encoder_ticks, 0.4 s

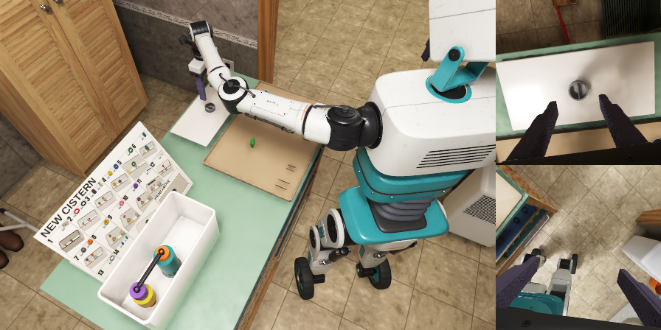R joints 122 48 -84 115 123 -107 73, 335 -191 1179, 0 0 -100, 0 -100 0, 128. L joints 75 55 -63 45 -106 94 44, 523 574 940, 0 0 -100, 84 -54 0, 66. Torso joints 397. Base. Camera -445 534 1849, 55 -7 -83, -12 -99 0
3434,2594,1095,3357,3450,834,2882,128,2904,2679,1331,2557,838,3123,2545,66,397,0,0,2048

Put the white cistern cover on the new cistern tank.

3434,2594,1095,3357,3450,834,2882,128,2849,2661,1329,2524,847,3058,2535,66,397,0,0,2048
